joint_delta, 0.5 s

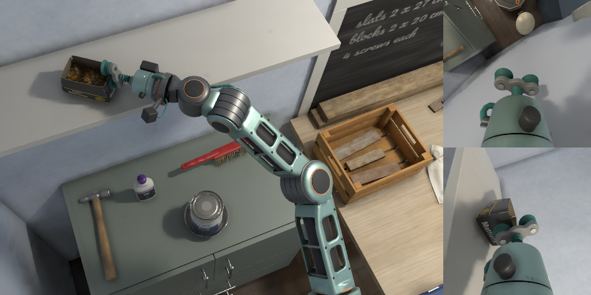R joints 131 49 83 52 33 -7 6, 741 -486 724, 99 13 4, -4 -1 100, 0. L joints 157 -4 2 63 38 -95 -35, 556 245 571, 0 0 -100, 0 100 0, 40. Torso joints 742. Camera 315 -31 1530, 15 -43 -89, -92 -39 3

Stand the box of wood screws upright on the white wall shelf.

R489520494534453516513500 L505503500504473501525500 T499
